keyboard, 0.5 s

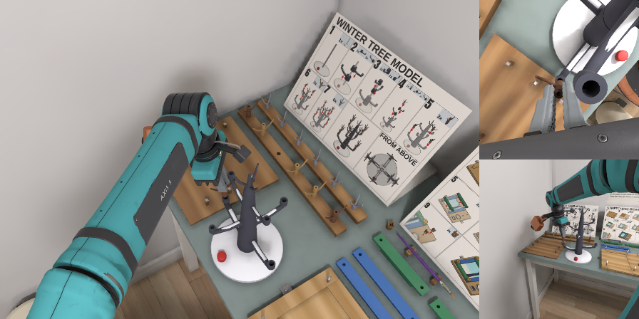R -37 796 503, 24 97 -4, -18 0 -98, 11. Base. Camera 925, 0 81 58, 100 0 0

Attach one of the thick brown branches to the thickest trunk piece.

> d1 f11 x11
